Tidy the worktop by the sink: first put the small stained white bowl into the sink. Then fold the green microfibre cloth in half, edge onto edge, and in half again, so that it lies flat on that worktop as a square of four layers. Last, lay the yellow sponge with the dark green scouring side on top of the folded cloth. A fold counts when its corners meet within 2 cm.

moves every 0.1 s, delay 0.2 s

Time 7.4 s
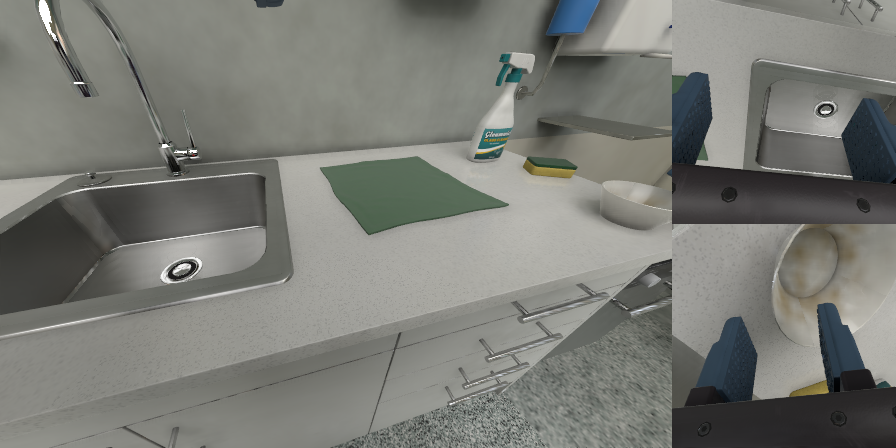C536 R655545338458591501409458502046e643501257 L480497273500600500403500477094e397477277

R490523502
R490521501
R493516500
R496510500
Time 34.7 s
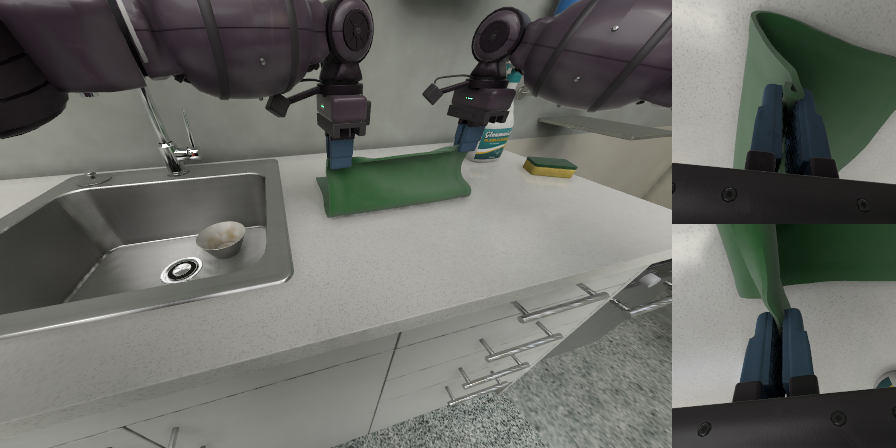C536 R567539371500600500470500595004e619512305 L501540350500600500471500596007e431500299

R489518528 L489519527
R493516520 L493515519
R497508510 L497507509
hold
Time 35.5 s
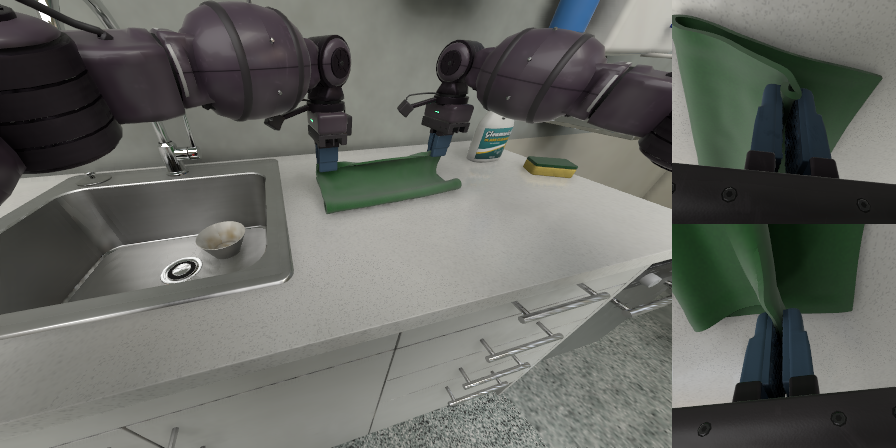C536 R562547387500600501471499596004e607516315 L496547365500600500471500596007e437506302

hold
hold
R500506504 L499505506502501500500
R500510507 L498510512504501500500
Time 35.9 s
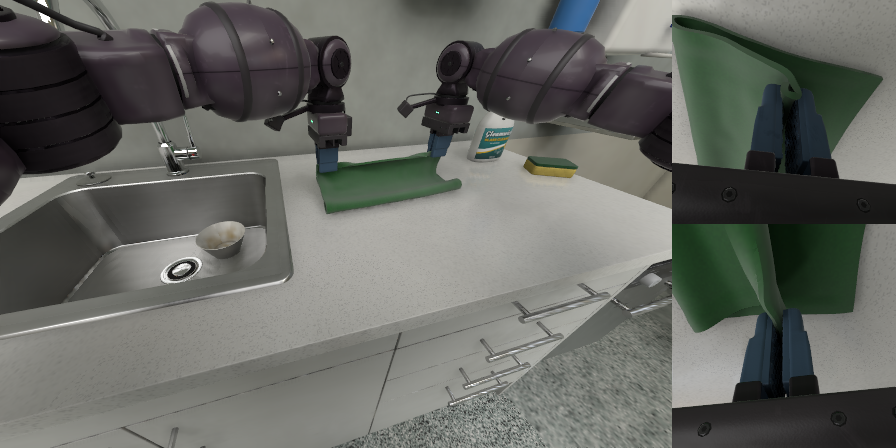C536 R562547387500600501471499596004e607516315 L496547365500600500471500596007e436506302

R500514510499501500500 L498515517506501500500
R500515511499502500500 L498516519507502501500
R500516512500502499500 L497516520508502501500e506506501
R500516512500502499500 L497515520508502501500e506505501
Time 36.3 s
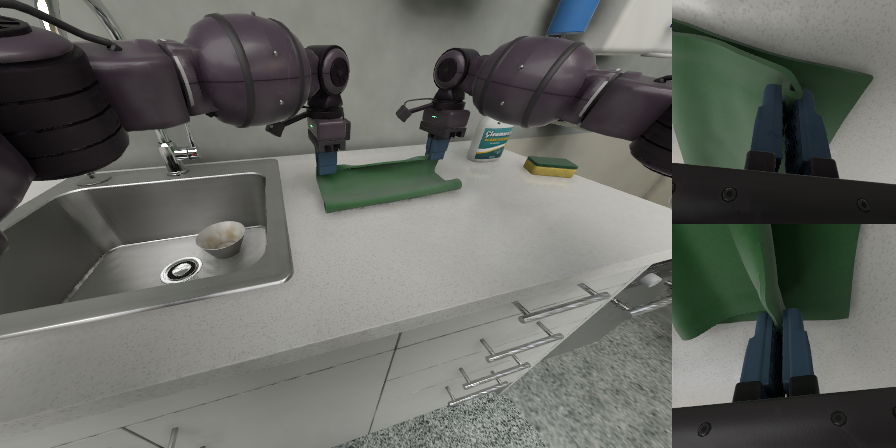C536 R562550389500600500471500596004e606517316 L495551369500600505472495596007e437509302

R500514510 L497513517507501500500
R500512508500501500526 L499512513505501500523
R500507505 L498507508
hold
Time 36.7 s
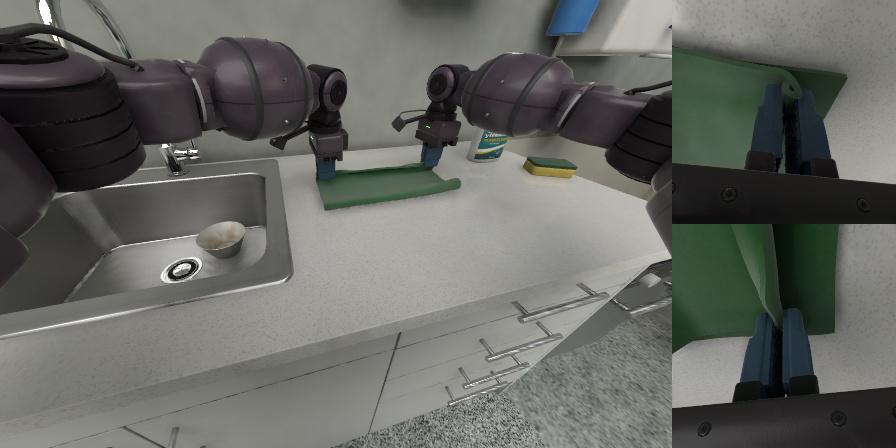C536 R562557394500600499474501597004e602520319 L494557377500599515474485595007e440512303

L500499500
hold
hold
R500499500 L500499500
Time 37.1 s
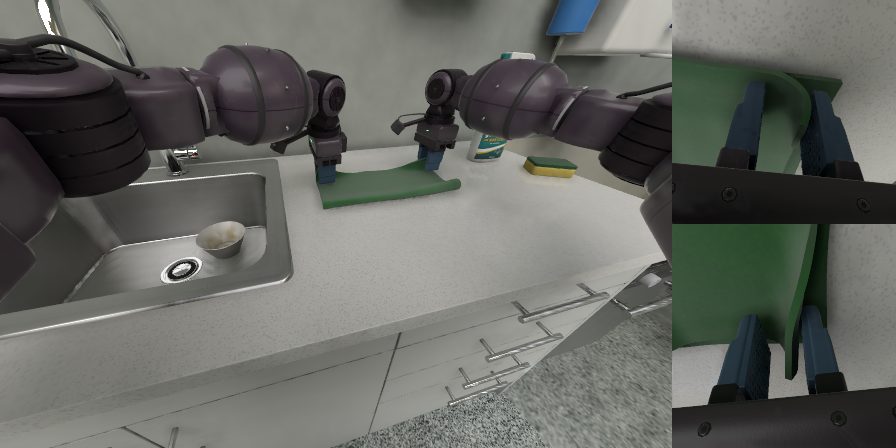C536 R562558395500600500474500597030e602521319 L494558379500598518475483595030e440513303

R499493500 L500493500
R500486500 L500487499
R500479500 L500480499
R500475500 L500476498
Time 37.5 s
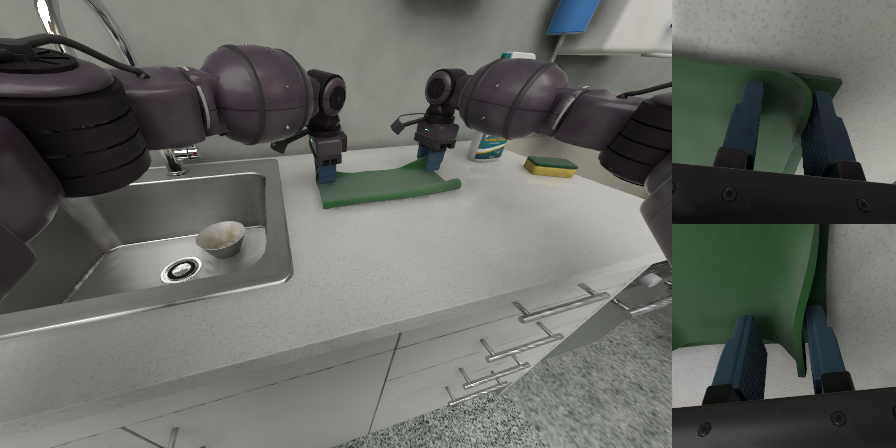C536 R562557395500600500474500597030e601520319 L494558379500598518475483595030e440512303

R500478500 L500477499
R500484500 L500484499
R500493500 L500493500
hold
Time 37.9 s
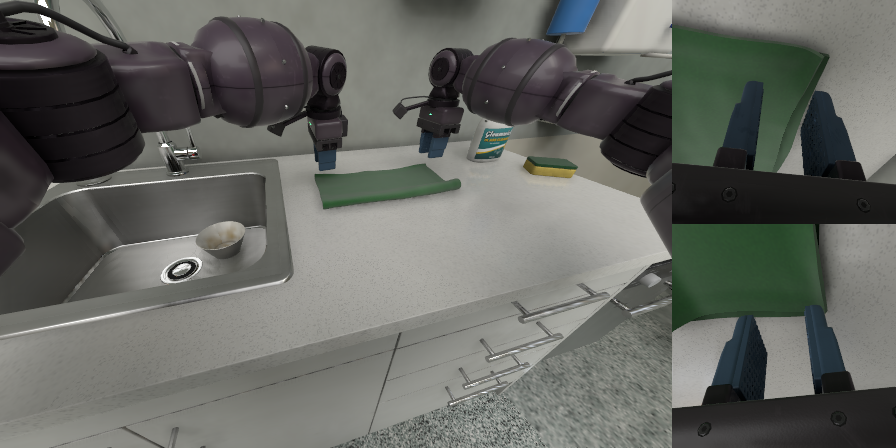C536 R562548395500600500474500597030e600517319 L494549379500598518475483595030e441508302

L500499500
R500499500
L499499499
R500500500500497501500 L495499493500498500500
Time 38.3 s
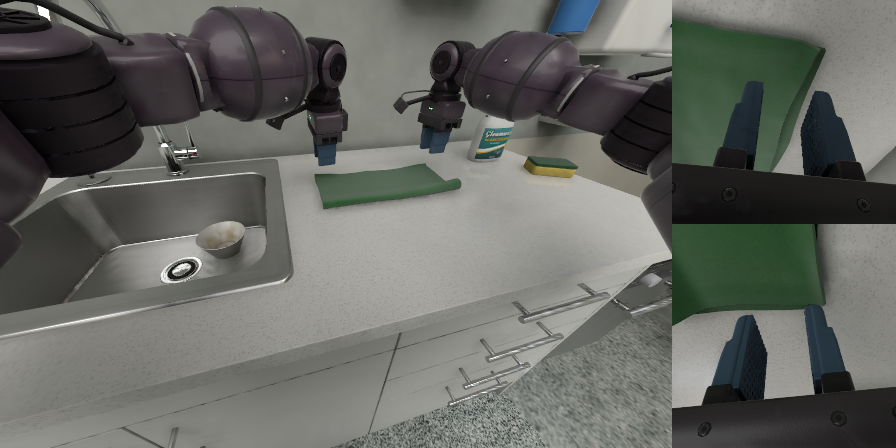C536 R562547395500600500474500597030e600517319 L494547378500598518475483595030e441507302

R500500499500493501504 L489497484499495500500e475490496
R501500497501489501500e505497497 L481494472498491499500e461485493
R501499496501485501506 L475491463498489499500e451484488
R502499495501483502500 L471491456497487498500e447485485
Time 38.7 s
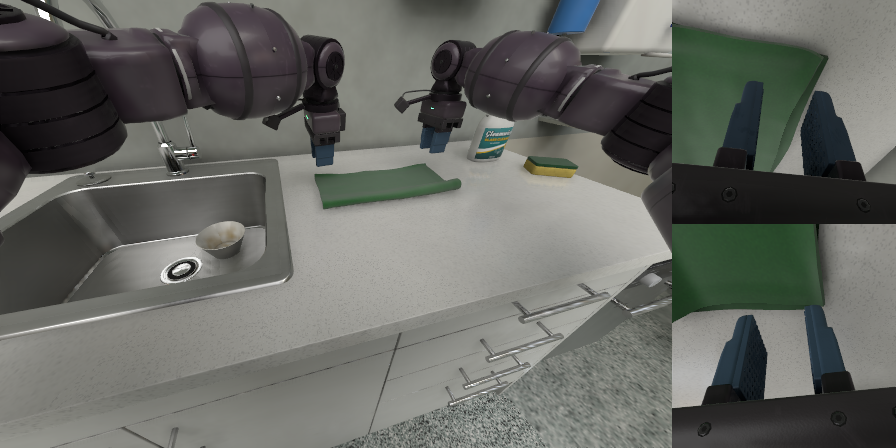C536 R562546395499600500470500595030e600517319 L492546375499598517472483594030e436505301

R501500495501481502503 L470491453496486498500e449486482
R502502496501481502500 L469491453496485498500e452487480
R502500496501481502500 L469489453496486499500e455487477
R502499495501482501500 L469489452496486499500e457488475
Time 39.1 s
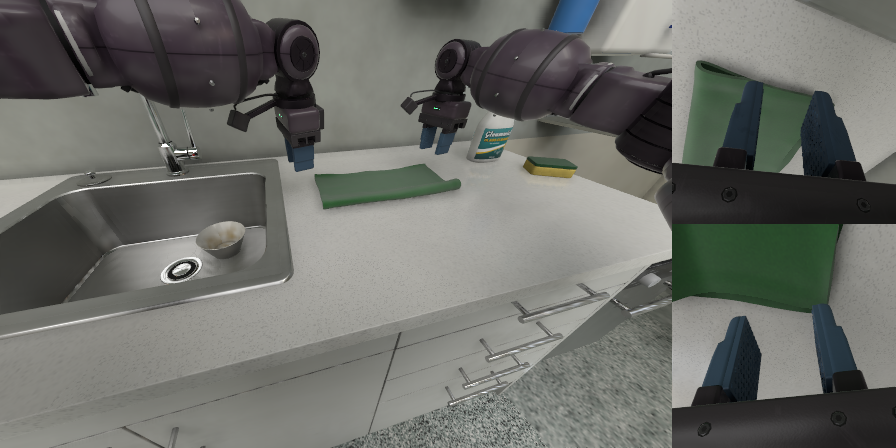C536 R562546393497600501449498586039e603516318 L481543359498599514455487588030e415499296

R502500496501482501505 L470490453496485498500e459491474
R501501496501482502500 L469491453496485498500e460491471
R501500496501481502500 L469490453495486498500e462491469
R502498495501481502500 L470489452496486499500
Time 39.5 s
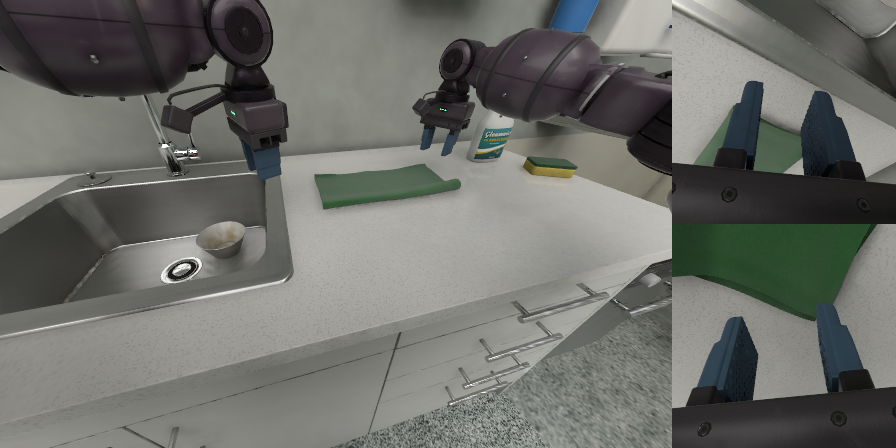C536 R563546391495600502428495569044e606516316 L467539340498600510438491578030e397494286

R502500496501482502505 L470490453496486499500
R501501496501482502500 L470491455496486498500
R501500496501481501500 L473490458496487498500
R502499495501481501500 L479492467497490499500
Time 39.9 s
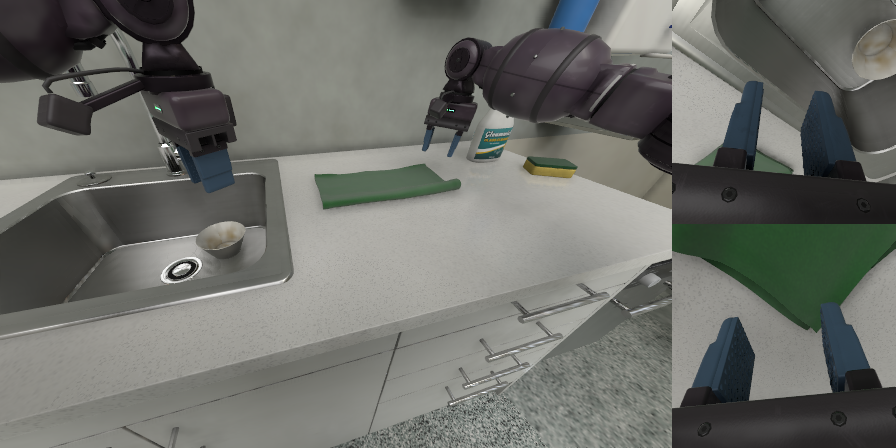C536 R564546389492600501412492547049e608516314 L455535321499600505423496564030e382491273

R502500496501482502505 L486495478498494500500e486496479
R503501496500482502500 L493498490498497500500
R501500496500481502503
R502500495501481502500 L500500500
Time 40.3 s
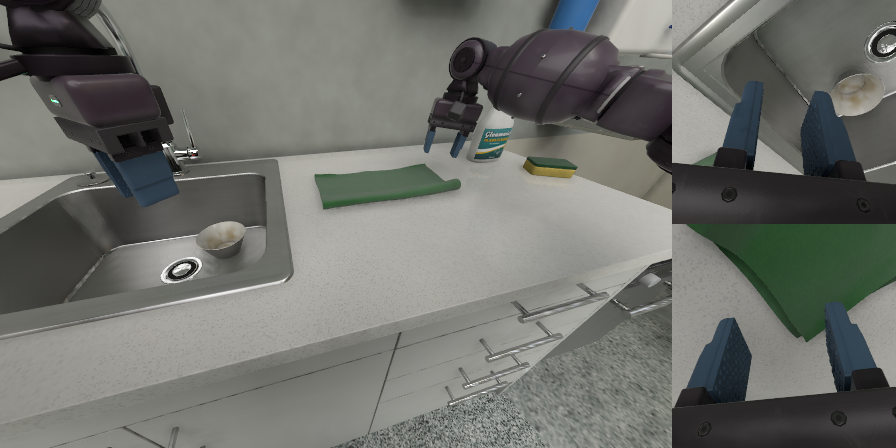C536 R564546388490599501403490522054e610517313 L445532307500600501415499552030e372491261

R502500496501482501500
R502501495501483501500
R501503495501484502500
R501510497501489501500e504500497 L500500500
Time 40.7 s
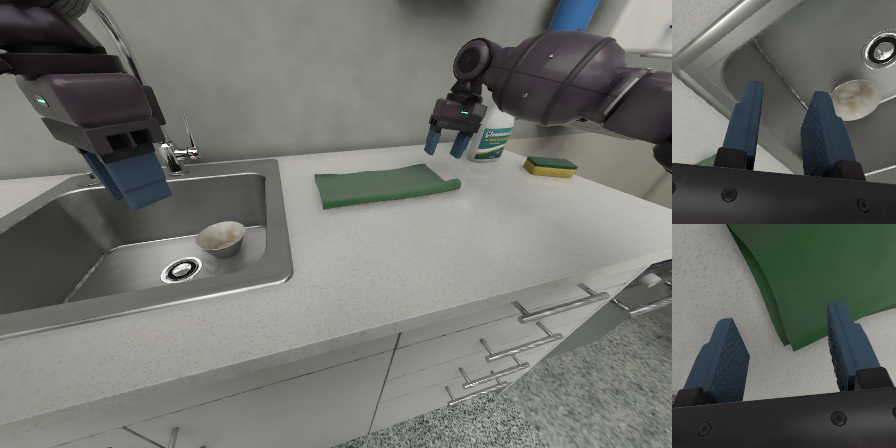C536 R565546386487599498401487496057e611518312 L445532307500600500414500552030e371490260

R501515499500495500503 L500500500
R500511500
R500505500
hold
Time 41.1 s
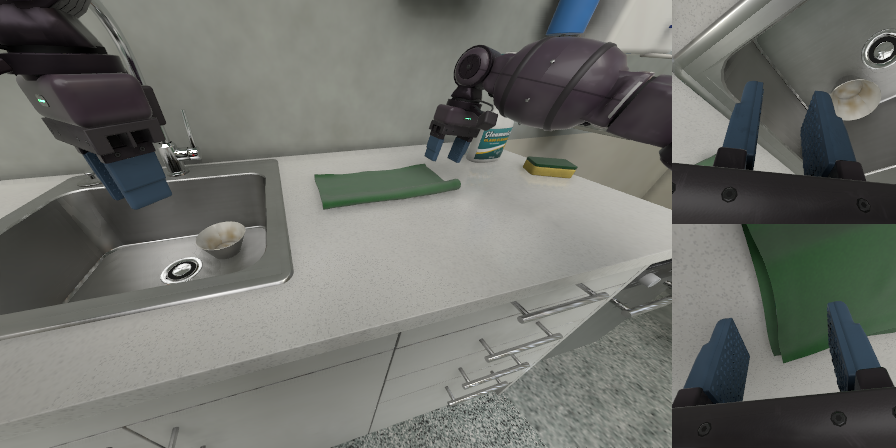C536 R565550385487599497403486480057e613518311 L445532307500600500414500552030e371490260

hold
hold
hold
R501508500
